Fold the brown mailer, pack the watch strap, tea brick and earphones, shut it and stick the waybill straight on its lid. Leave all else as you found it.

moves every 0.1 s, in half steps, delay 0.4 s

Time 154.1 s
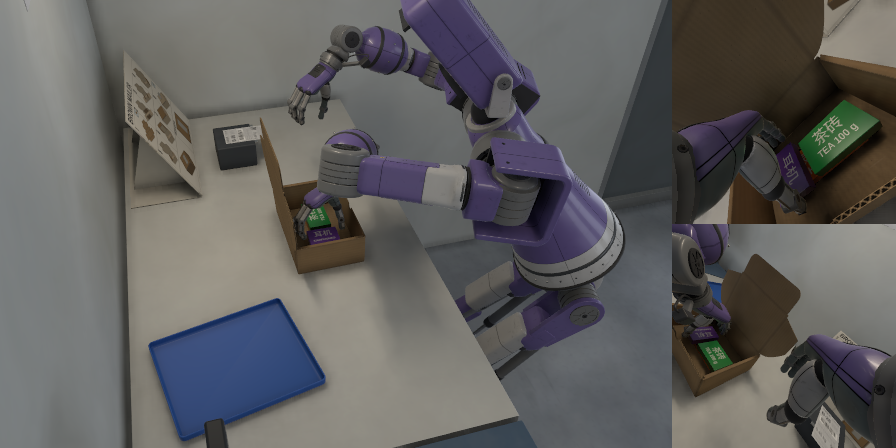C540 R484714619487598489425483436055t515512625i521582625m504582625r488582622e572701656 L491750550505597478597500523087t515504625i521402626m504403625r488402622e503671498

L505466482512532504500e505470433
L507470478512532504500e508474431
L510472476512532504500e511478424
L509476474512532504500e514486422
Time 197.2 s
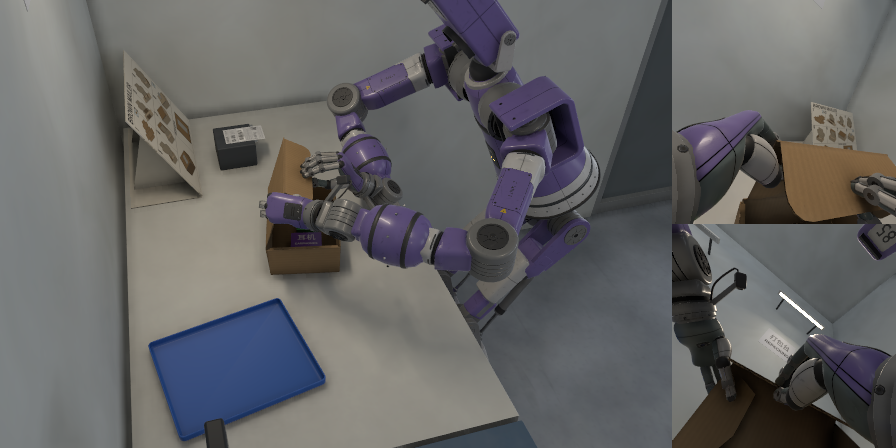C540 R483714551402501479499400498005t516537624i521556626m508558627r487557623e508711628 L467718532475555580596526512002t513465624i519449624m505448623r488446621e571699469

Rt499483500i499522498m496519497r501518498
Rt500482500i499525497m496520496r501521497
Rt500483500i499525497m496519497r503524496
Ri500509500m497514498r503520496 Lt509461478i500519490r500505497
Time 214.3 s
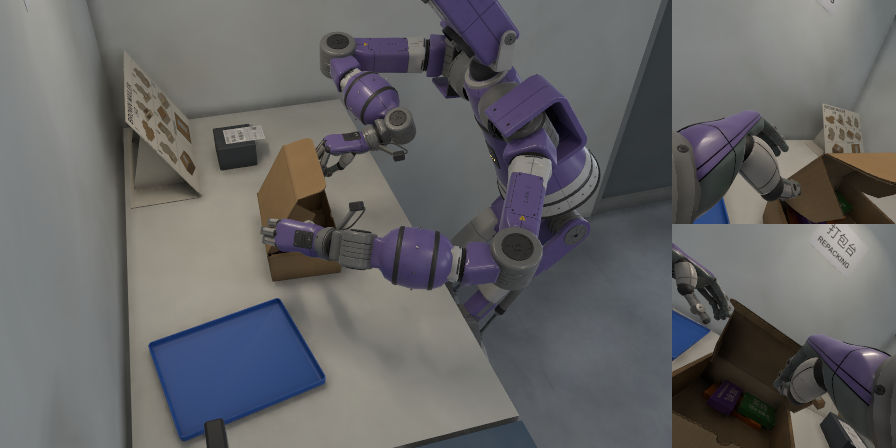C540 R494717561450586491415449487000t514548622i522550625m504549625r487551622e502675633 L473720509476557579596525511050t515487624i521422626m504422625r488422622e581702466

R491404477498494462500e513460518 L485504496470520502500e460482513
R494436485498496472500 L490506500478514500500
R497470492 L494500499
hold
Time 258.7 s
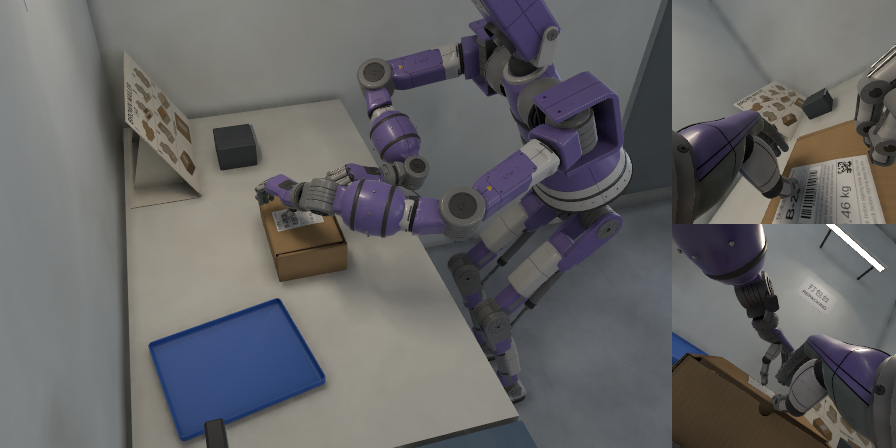C540 R499737562421558480445418482021t515529624i521564626m504565625r487565622e527698641 L464738553470590531563543436042t515482624i521425626m504424626r488424621e563706505

R468480605 L544498511500500500500t501498500
R479488571 L529514507t500494500
R492496527 L512524504t500493500
L502522499t500495500
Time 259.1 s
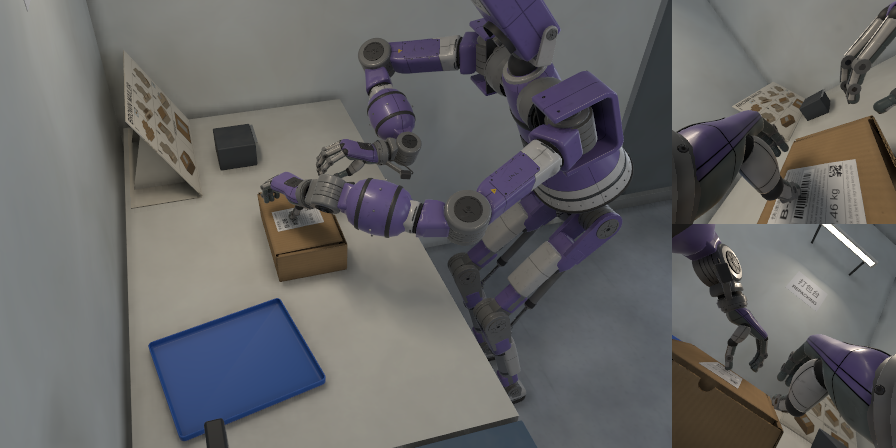C540 R493732581421558480445418482021t515529624i521564626m504565625r487565622e530694660 L469736554470591530564543436050t515489625i521425626m504424626r488424621e566706502

L502514499t500498500
L518500505
L534488510
L544488511
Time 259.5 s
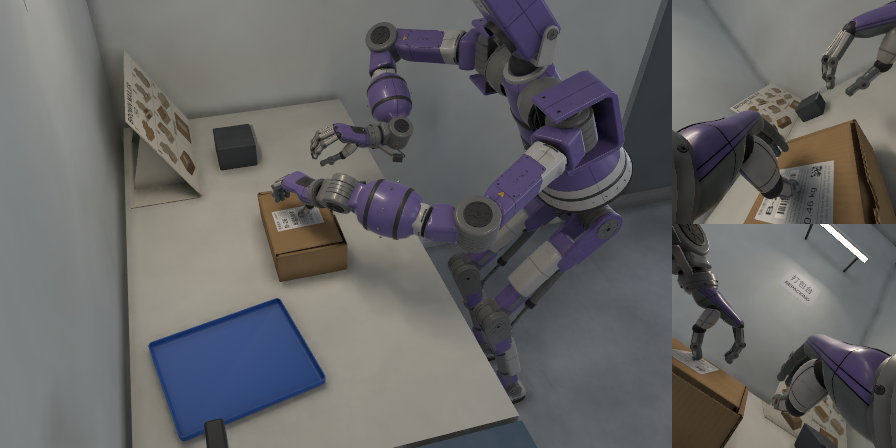C540 R490730593421558479445418482021t515529624i521564626m504565625r487565622e536689675 L474738555470590530564543436042t515481624i521425626m504424626r488424621e570707497

L544496511
L530514508
L515524504
L504520499
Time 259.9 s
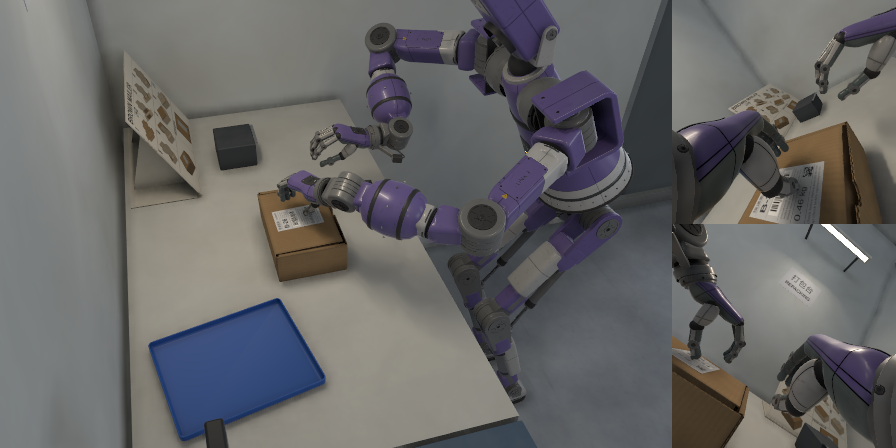C540 R490730593421558480445418482021t515529624i521564626m504565625r487565622e535689675 L479736557470591530564542435042t515481624i521425626m504424626r488424621e574706492

hold
Lt501505501
Lt501506501
Lt501507501
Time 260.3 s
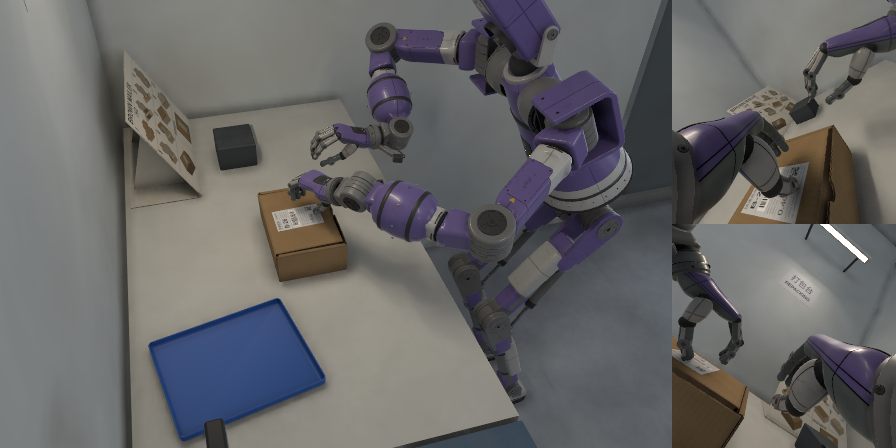C540 R490730593421558480445418482021t515529624i521564626m504565625r487565622e535689675 L484738557470590530564543436040t514479624i521425626m504424626r488424621e576707490

hold
R497496507t500497500i500503500m500503500r500503500 L498506501t501510501i500498500m500498500r500498500
R492478535t500491500i500509500m500509500r500509500e518480533 L498470494t502517501i500492500m500493500r500493500
R487460565t500486500i500514500m500514500r500514500e541464569 L502428482t502525500i500487500m500487500r500487500e499460481
R489448583t500483500i500517500m500517500r500516500e565472594 L509406453t501524499i500484500m500484500r500484500
R495448581t500482500i500518500m500518500r500518500 L516416425t499515499i500483499m500483499r500485500
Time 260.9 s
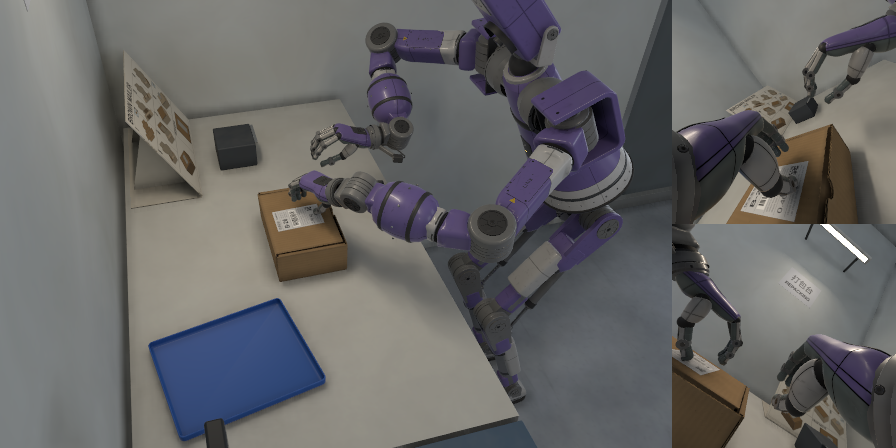C540 R490730594421558480445418482022t515528624i521565626m504565625r487565622e536689676 L484738557470591530564542436039t515479624i521424626m504424626r488423621e576707490

R498466553t500482500i500518500m500518500r500518500 L521432407t499511499i500483499m500483500r500486500
R498486518t500482500i500517500m500518500r500516499 L523440404t499506499i500488499m500487500r500487500
Rt500483499i500513499m500517500r500514500 L522450399m500492500r500491500
Ri500510498 L521458405
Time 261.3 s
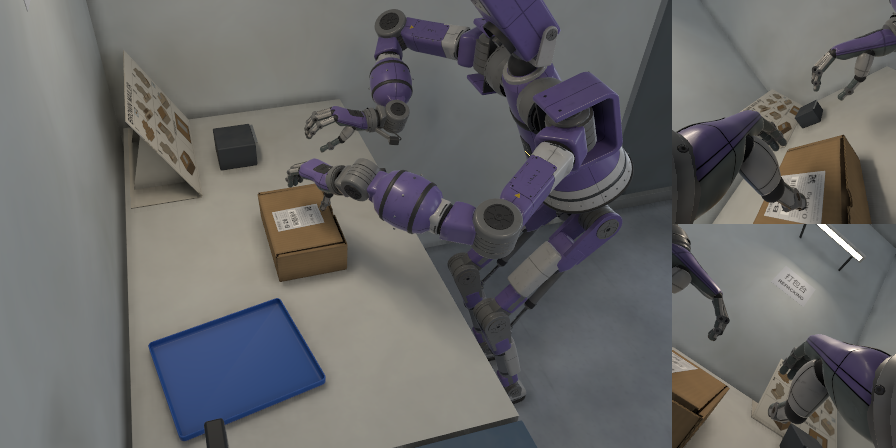C540 R488722606421558480445418482053t515513624i521581626m504581626r487581622e543684687 L485725551470591530564542435080t516504624i521409626m504409626r488409622e577701487

Rr500507500 L515474441i500499500
Rr500504500 L506488474
hold
hold
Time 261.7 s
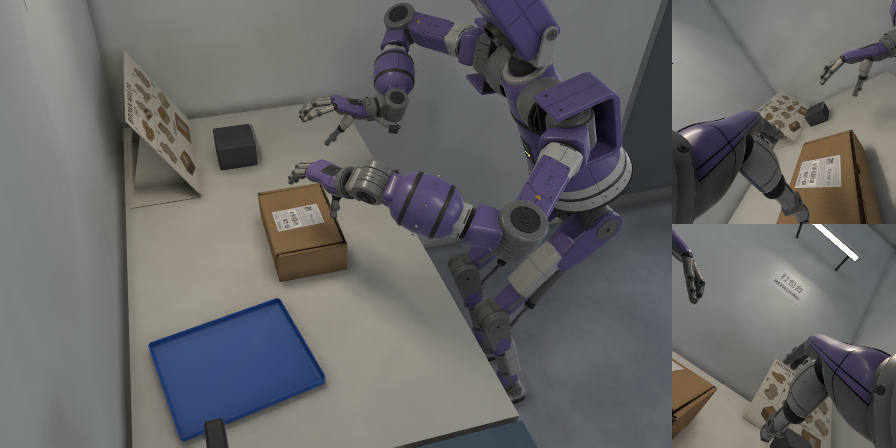C540 R488719611421558480445418482096t515489623i521603625m504605626r487603622e550683694 L490712529470590530564543436096t515512623i521396625m504394626r487394622e587696478

hold
hold
R501500502
hold
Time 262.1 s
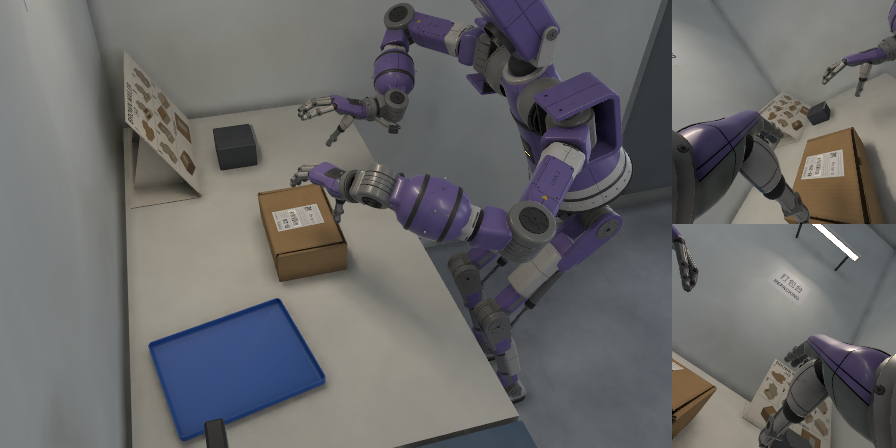C540 R488719611421558480445418482096t515488623i521606624m504606626r487607622e550683694 L491711526470591530564542436096t515512623i521394624m504393626r487393622e588695477

hold
hold
hold
hold
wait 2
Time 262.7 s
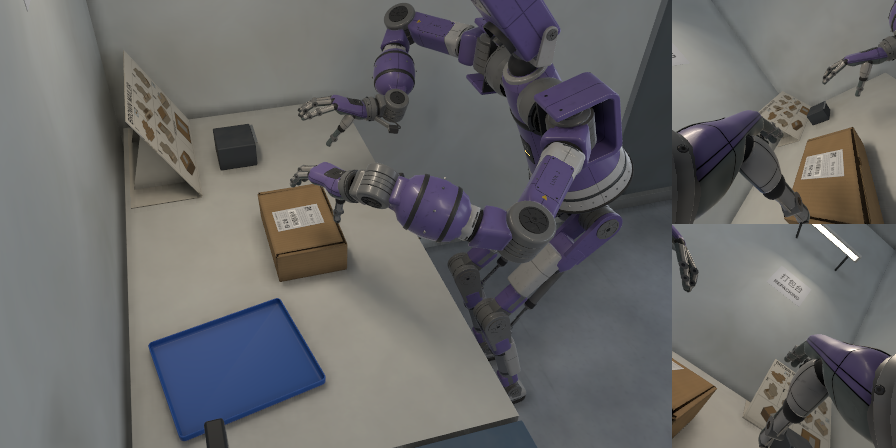C540 R488719611421558480445418482096t515488623i521606624m504606626r487607622e550683695 L491711526470591530564542436096t515512623i521394624m504393626r487393622e588695478

hold
hold
hold
hold
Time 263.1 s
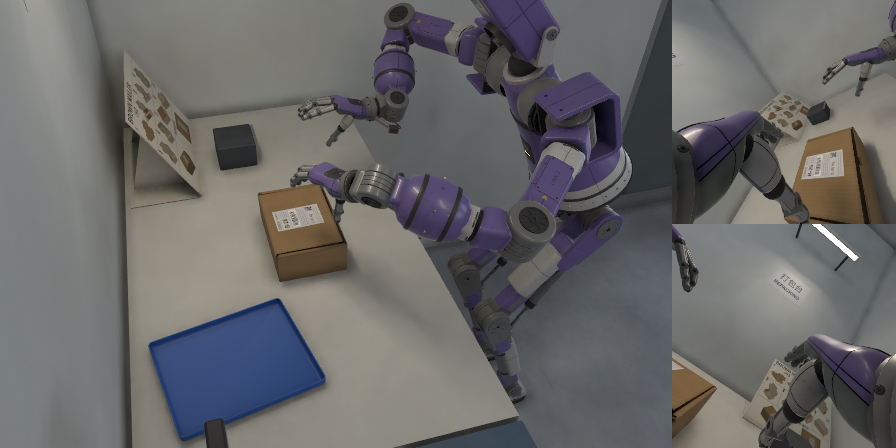C540 R488719611421558480445418482096t515488623i521606624m504606626r487607622e550683695 L491711526470591530564542436096t515512623i521394624m504393626r487393622e588695478

hold
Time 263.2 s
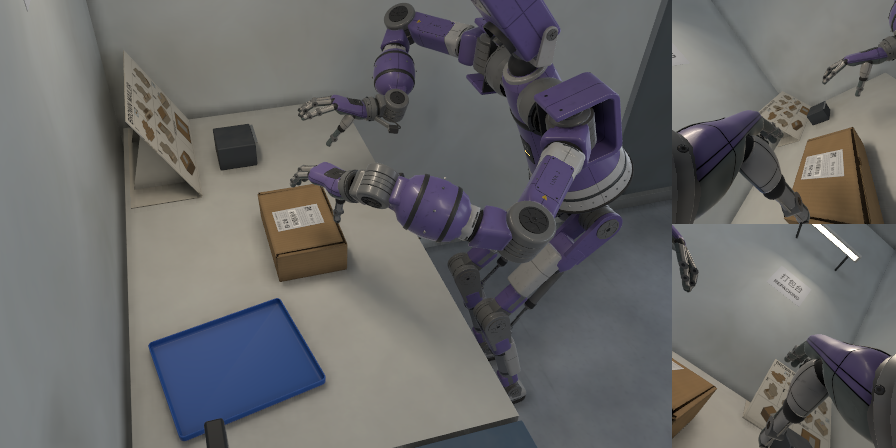C540 R488719611421558480445418482096t515488623i521606624m504606626r487607622e550683695 L491711526470591530564542436096t515512623i521394624m504393626r487393622e588695478

hold
hold
hold
hold
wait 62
done
